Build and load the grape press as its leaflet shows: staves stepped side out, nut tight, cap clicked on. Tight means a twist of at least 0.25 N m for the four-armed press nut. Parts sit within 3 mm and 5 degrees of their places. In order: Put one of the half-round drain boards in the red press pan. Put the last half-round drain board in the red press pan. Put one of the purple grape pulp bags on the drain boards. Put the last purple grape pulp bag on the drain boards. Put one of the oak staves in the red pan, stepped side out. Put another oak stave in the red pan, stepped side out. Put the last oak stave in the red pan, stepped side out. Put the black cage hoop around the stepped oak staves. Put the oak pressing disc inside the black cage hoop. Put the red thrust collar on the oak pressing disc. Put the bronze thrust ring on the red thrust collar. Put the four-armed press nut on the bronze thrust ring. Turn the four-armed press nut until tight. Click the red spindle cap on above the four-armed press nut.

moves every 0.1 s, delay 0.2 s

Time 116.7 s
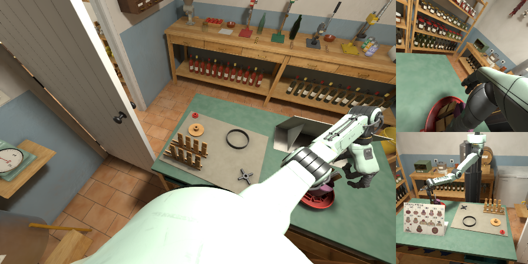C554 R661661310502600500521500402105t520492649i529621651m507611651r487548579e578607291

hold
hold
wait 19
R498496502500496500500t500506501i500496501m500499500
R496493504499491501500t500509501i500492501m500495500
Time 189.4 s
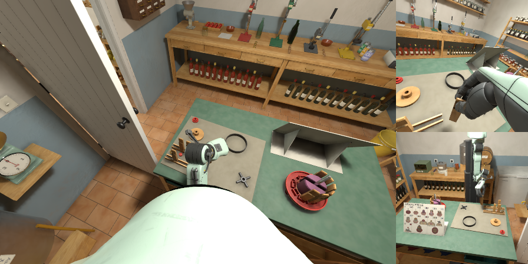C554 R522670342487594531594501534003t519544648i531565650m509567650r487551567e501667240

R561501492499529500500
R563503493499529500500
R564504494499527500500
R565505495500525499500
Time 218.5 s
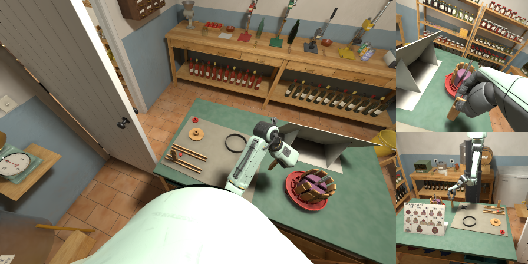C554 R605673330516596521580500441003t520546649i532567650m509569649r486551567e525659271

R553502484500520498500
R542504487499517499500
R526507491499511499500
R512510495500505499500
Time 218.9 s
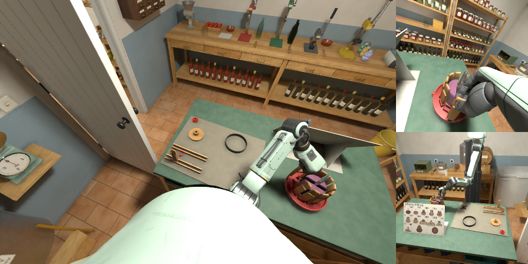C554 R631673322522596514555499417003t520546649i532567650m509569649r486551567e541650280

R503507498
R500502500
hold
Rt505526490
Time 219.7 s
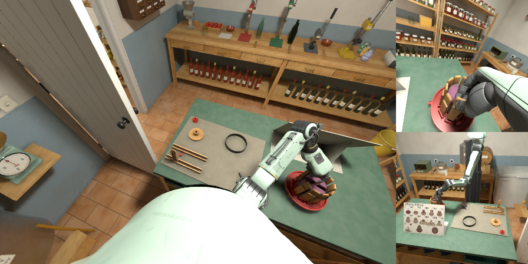C554 R639677320524596511546499411003t520546649i532567650m509569649r486551567e546646281

R500502499
R500503499
R500504499
R499505500
R499505500
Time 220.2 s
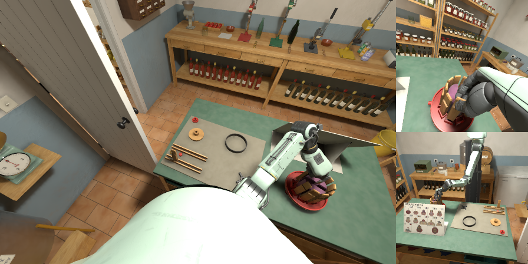C554 R639678319524596511546499411003t520546649i532567650m509569649r486551567e546646281

R500504500
R500504500
R500505500
R500505500
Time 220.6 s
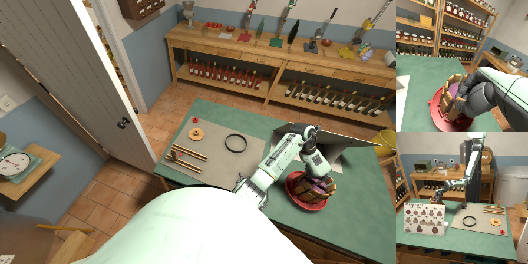C554 R639680319524596511546499411003t520546649i532567650m509569649r486551567e546647281

R500504500
R500504500
R500505500
R500505500
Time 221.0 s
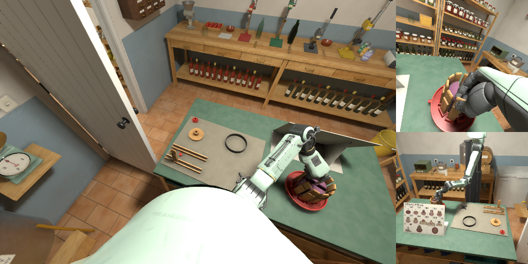C554 R639682319524596511546499411003t520546649i532567650m509569649r486551567e546647280

R499505500
R499505500
R500503500
R500501500
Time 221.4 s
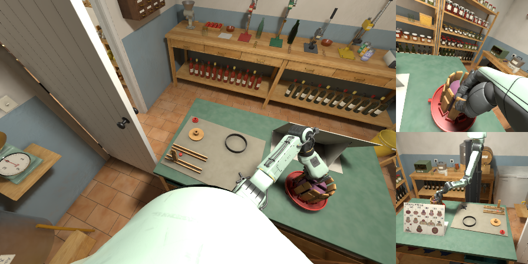C554 R639684319524596511546499411003t520546649i532567650m509569649r486551567e545647280

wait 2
Rt502514496i498493498m499494498
Rt500499500i500499500m500499500
Ri500501500m500501500
R500502500500501501500
Rt500500499i500501500m500501500
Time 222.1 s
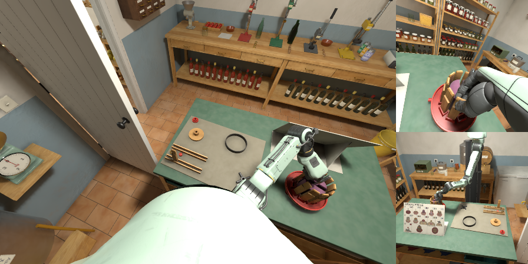C554 R639685319525596511546499411005t520545649i532568651m509569650r486551567e545647280

Ri500501500m500501500
Rt500495500i500505500m500505500r500500501
Rt500493500i499507499m500507500r500498506
Rt500495500i499505499m499505500r501497508
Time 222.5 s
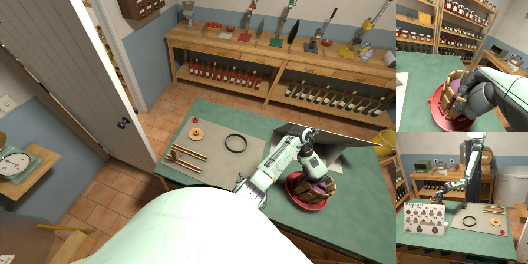C554 R639685319524597511546499411008t520543649i532569651m509571650r486551567e545647280

Rt499498500m499501500r501497508
R500495500m499498500r500499506
R500487500i500499500r500500504
R497482501500499500500
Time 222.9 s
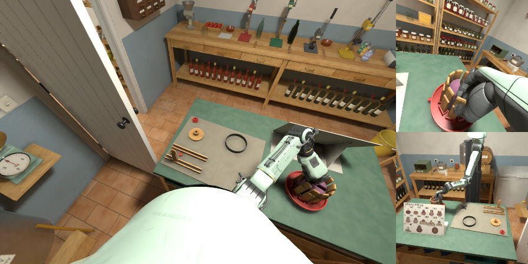C554 R639685319524596511546499411020t520537649i531575650m509577650r487548575e546647280

R492481502500497500500r500500502
R480484504500492500500r500500501
R466489506500487500500
R453494508500483500500
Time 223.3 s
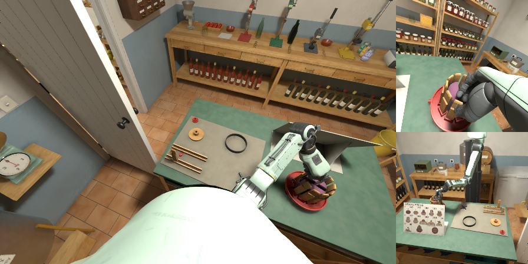C554 R637678320524596512548499412019t519537649i531574650m508575650r487548579e545647281

R444497510500479500500
R439499510500477500500
R439500510500477500500
R440501511500477500500
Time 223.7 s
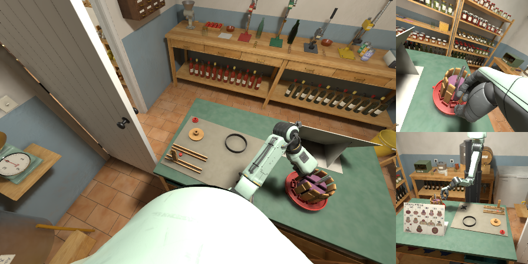C554 R618675323520596518568499427019t519537649i531574650m508575650r486548580e531656273

R439502512500476501500
R439502511500476501500
R439502511500477501500
R439501511500477501500
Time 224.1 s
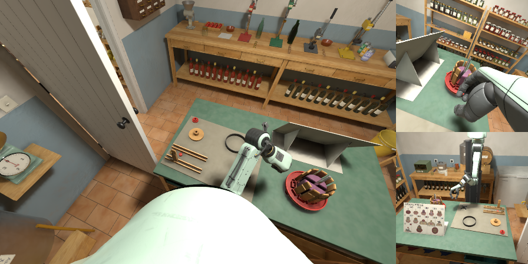C554 R591674329514596523589498455019t519537649i531574650m508575650r486548580e515664261

R439502512500476501500
R440502512500476502500
R439502512500477502500
R439503511500477501500
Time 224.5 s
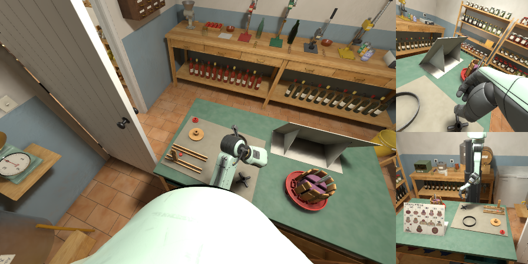C554 R564675334505596526599498488019t519537649i531574650m508575650r486548580e505667249

R439503511500476501500
R439503512500476502500
R440503513500476502500
R439502513500476502500
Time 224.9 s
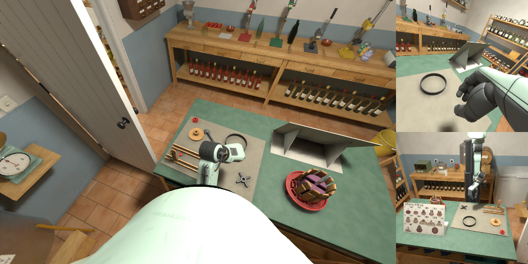C554 R537676338496597526597498523019t519537649i531574650m508575650r486548580e502667240

R439501513500476501500
R439501512500476501500
R439502512500477502500
R439502513500477502500
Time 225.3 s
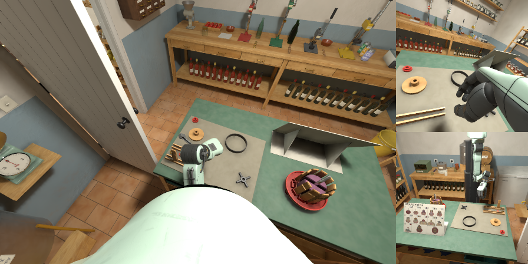C554 R510676344487597522583498556019t519537649i531574650m508575650r486548580e501667238

R439502513500477501500
R444502512500478501500
R454504510500482502500
R468507507500488502500
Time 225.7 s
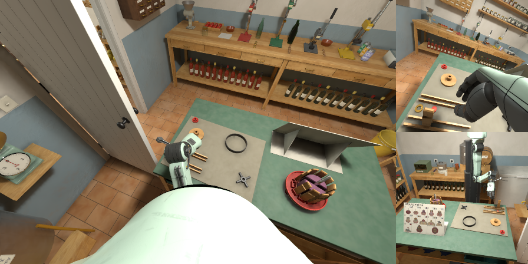C554 R483677349481597516559499581019t519537649i531574650m508575650r486548580e500667242

R483511503500493501500
R494509501
R499505500
hold
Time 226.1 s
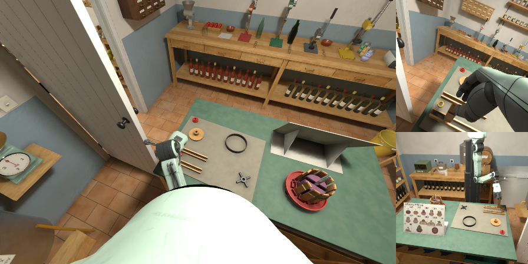C554 R468680352478597511542499591019t519537649i531574650m508575650r486548580e499667245

hold
hold
hold
hold
hold
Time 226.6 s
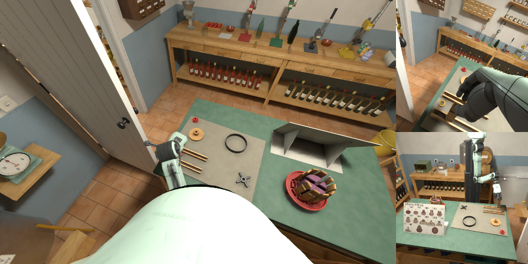C554 R468681352477597511542499591019t519537649i531574650m508575650r486548580e499667244

R500505500t500498500i500503500m500503500
R499511500
R499514501499500501500
R500514501
R500513500
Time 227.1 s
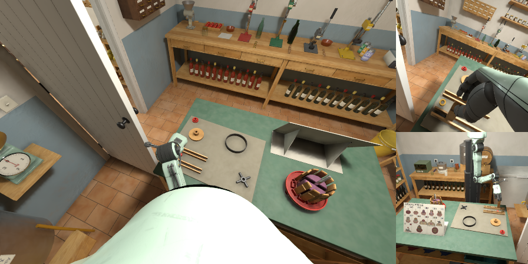C554 R468684352477597511542500591023t519535649i531577650m508577650r486548580e500667243

R500511500
hold
hold
hold
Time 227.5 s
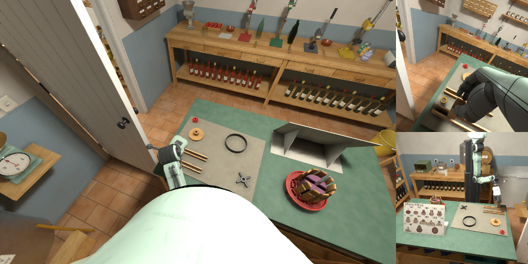C554 R468689352476597510542501591023t519535649i531577650m508577650r486548580e500667242

Rt500505500i500498500m500496500
Rt500506500i500496500m500495500
Rt500506500m500495500
Rt500505500i500496500m500495500
R500501500t500505500i500496500m500495500
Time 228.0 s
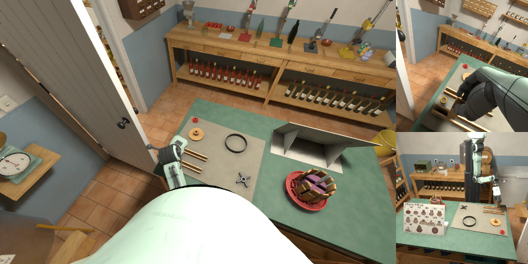C554 R468689352476596511542501591015t519540649i531575650m508573650r486548580e500667242

Rt500505500i500496500m500495500
Rt500505500i500496500m500495500
Rt500500499i500495500m500500499
Rt501507497i499498499m500497498
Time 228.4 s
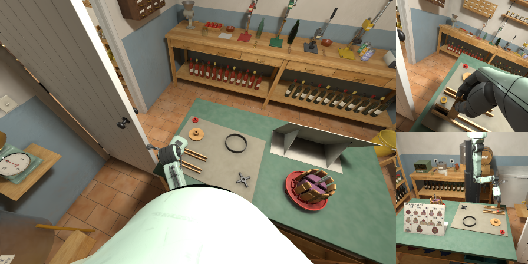C554 R468689352476596511542500591007t519544649i531570650m508569651r486548580e500667242

Rt502517494i498495498m499493496r500500497
R500500500t503526490i498492496m499488494r500500496
Rt503526490i498489496m499487494
Rr500500496
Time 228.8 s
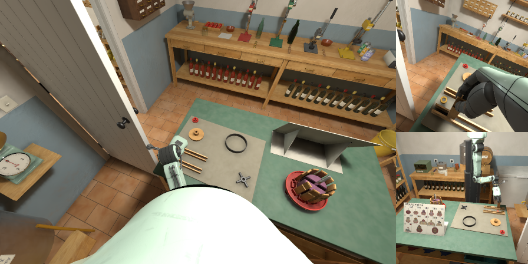C554 R468690352476596511542501591004t520545648i530569650m508568650r486548578e500667241

R500495500
R500487500r500500497
R500481500r500501497
R500480500
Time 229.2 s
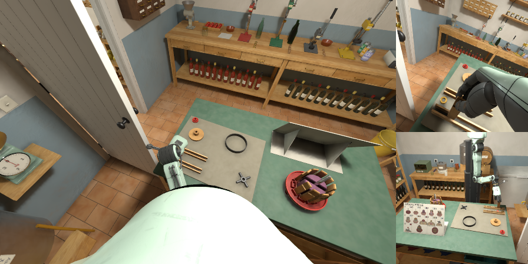C554 R468688352476597511542501591004t520546648i530569650m508568650r487548573e500667242

R500485500r500501497
hold
R500499500r500501498
hold
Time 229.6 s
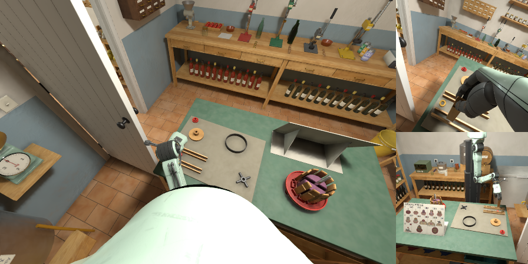C554 R468681352476596511542500591003t520546648i530569650m508568650r486550570e499667245

Rt502524490r500502498
R504498499500502500500
R513495497501504500500
R526491494501507500500
R539487491500511499500
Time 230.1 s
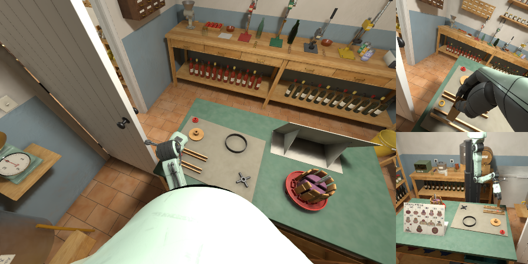C554 R469680351476596511544500590003t520546648i530569650m508568650r486552567e499667245

R550484489500514499500
R557484487500516499500
R560486485500517499500
R562489485500517499500
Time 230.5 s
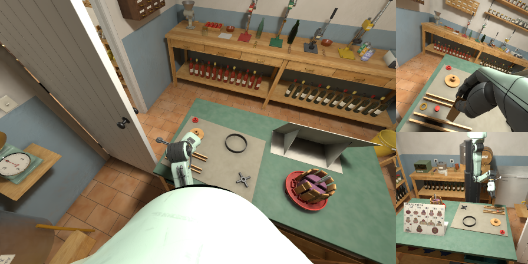C554 R488674348479596516559499581003t520546648i530569650m508568650r486552567e501667241

R563493485500517499500
R563497485500517499500
R563501485500517498500
R563503484500517498500
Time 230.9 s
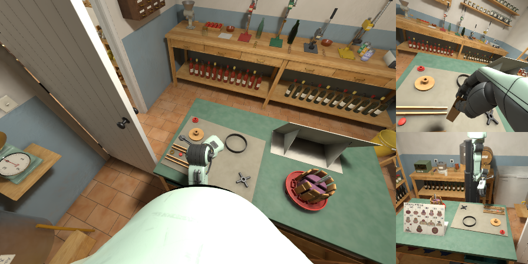C554 R515670341483596521577499564003t520546648i530569650m508568650r486552567e501667237

R563505484500516498500
R563505484500516498500
R563504484500517499500
R563504485500517499500
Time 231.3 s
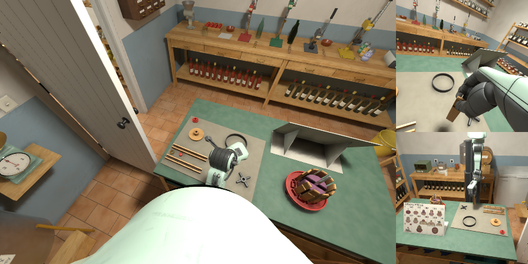C554 R543672334489596525590499543003t520546648i530569650m508568650r486552567e501667236

R563503485500517498500
R563501484499517498500
R563499484499517498500
R563499485499517498500
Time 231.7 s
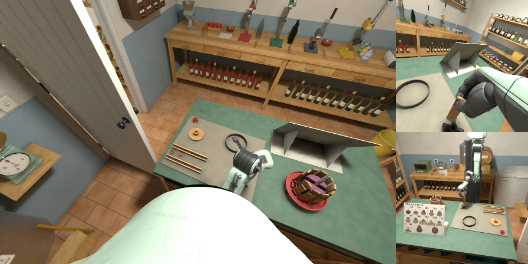C554 R571673327496596527598499519003t520546648i530569650m508568650r486552567e503667241

R564499485500518498500
R564499485500518498500
R563499485499517499500t501523491i498488495
R562499485499517499500
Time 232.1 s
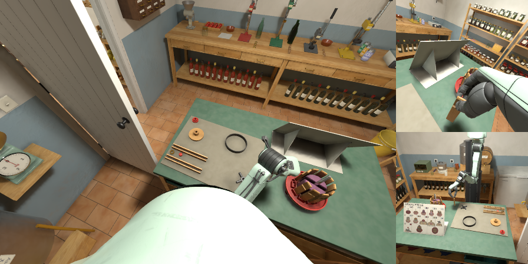C554 R599673320504596527600498494003t520546648i530569650m508568650r486552567e513666250

R557501486500515498500
R549503488500513498500
R535506491499509499500
R519510495499505499500
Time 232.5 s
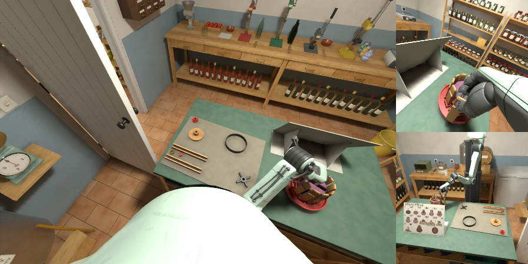C554 R625673314510596525596498471003t519546648i530569649m508568650r486552567e527662258

R507509499
R502504500
R500501500
hold
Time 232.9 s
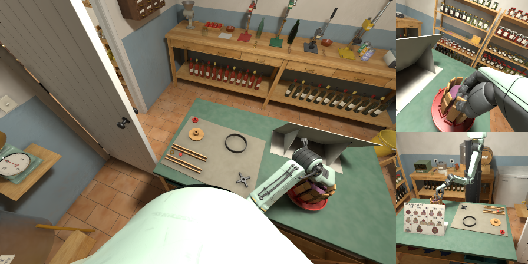C554 R632677312512596524594497465003t519546648i530569649m508568650r486552567e532660260

hold
hold
hold
hold
R500500500500501500500
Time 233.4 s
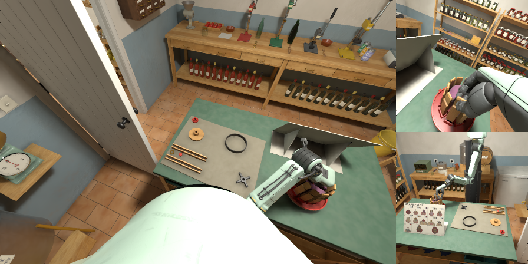C554 R633677312512596524594497465003t519546648i530569649m508568650r486552567e532660260

R500502500
R501503500
R500505499499500500500
R500505499
R500505500
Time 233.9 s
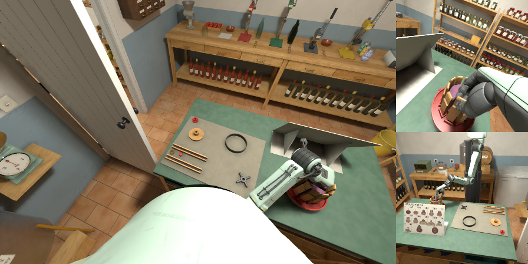C554 R633678312512596524593497464003t519546648i530569649m508568650r486552567e532660260

R500505500
R500505500
R500505500
R500505500
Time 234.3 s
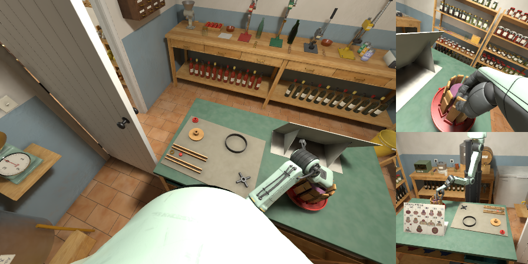C554 R633680312512597523593497464003t519546648i530569649m508568650r486552567e531660260

R499505500
R499505500
R500505500
R500505500
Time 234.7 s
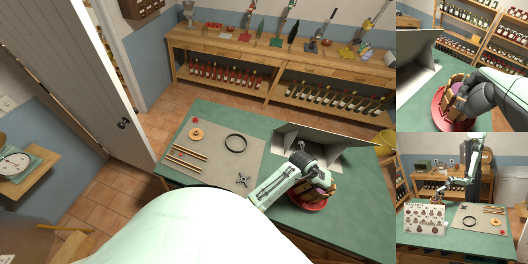C554 R633683312512597523593497464003t519546648i530569649m508568650r486552567e530661259

R500504500
hold
hold
Rt501517494i499492497m499490496
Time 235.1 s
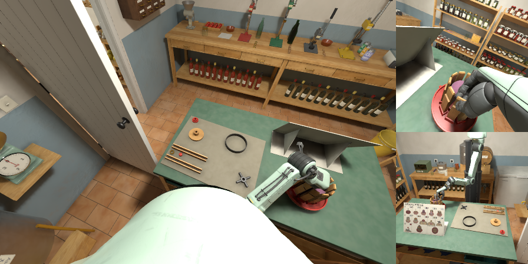C554 R633685312512597523593497464003t519546648i530569649m508568650r486552567e530661259

R500501500t500506498i500497499m500497498
Rt500499500i500501500m500501500
hold
Rm500501500
Rt500499500i500501500
Rt500497500i500503500m500503500
Rt500493500i500506500m500506500r500499504
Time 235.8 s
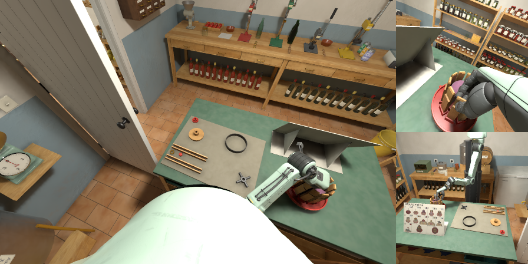C554 R633685312512597523593497464007t519544649i530571650m508570650r486552567e530661259

Ri500505500m500504500r500497507
Ri500502500r500497508
R500498500t500499500i500499500r500498507
R500491500r500500505
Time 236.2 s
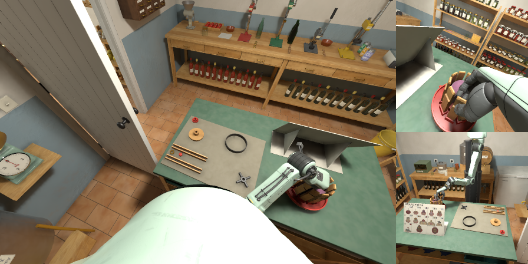C554 R633685312512597523593497464019t519538649i530576650m508575650r487549572e530661259

R500482500
R500471500r500500502
R500462500
R500460500
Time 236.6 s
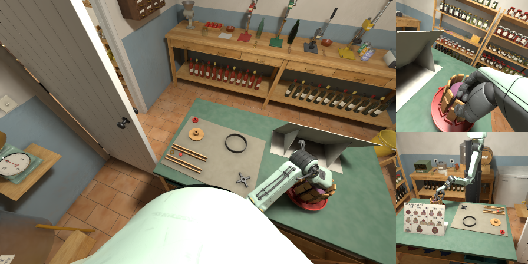C554 R633680312512597523593497464019t519537649i530575650m508575650r487549579e531661260

R500462500
R500470500
R500479500
R500490500
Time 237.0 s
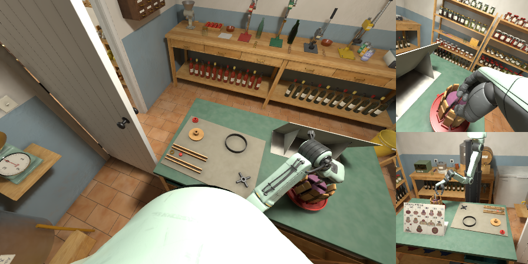C554 R633663312513596523593496464019t519537649i530575650m508575650r487548579e536658264

hold
hold
hold
Rt500491502i501513501m500505500r500500502
Rt500465502i501541498m500527501r499501515
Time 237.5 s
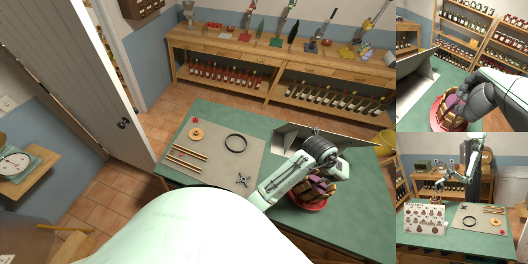C554 R633659312512597523593497464019t519537649i530575650m508575650r487548579e539656265

Rt499440492i500562487m499556492r497528546
Rt498437481i498561478m497566481r496582549
Rt498455478i496536482m497550478r498601523
Rt500476482i497519487
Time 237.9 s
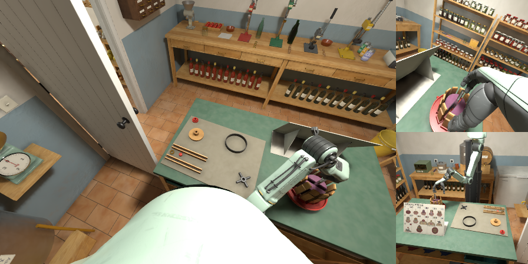C554 R633659312512597523593497464112t519491648i531627644m508617647r485561615e539656265

Rt502491491i498507494m499510492r502527491
Rt502497496r501511494
hold
R499500501t500502501i500498502m500498502r500501500
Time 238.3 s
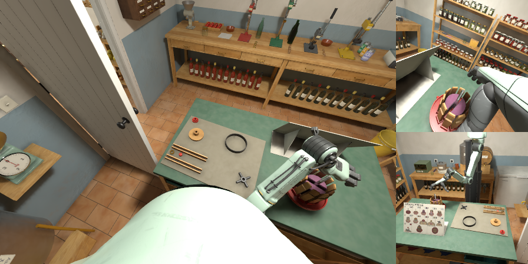C554 R633659312512597523593497464115t519457627i527655626m505655628r484650626e539656265

R493502506500498500500t500505504i500495505m500495505r500495505
R486504513499495500500t500506504r500495505
R476508524499491500500t500505505i500495505m500495505r500496504
R467511532499487500500t500504505i500495504m500495504r500495504
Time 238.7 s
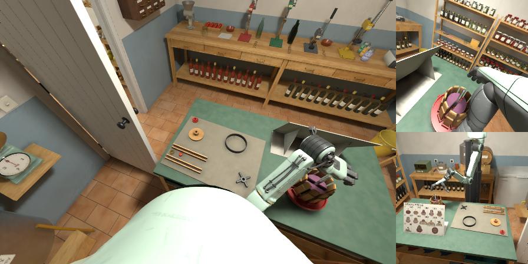C554 R630660314512597523594497466115t519460628i527652629m505652630r484652627e538656266

R461517538498485500500t500503505i500495504m500496504
R459521541499483500500t500502502i500498501m500499500
R460526542499483501500t500506503i500496502m500498500
R462528542499483501500t500501501i500500501m500499501
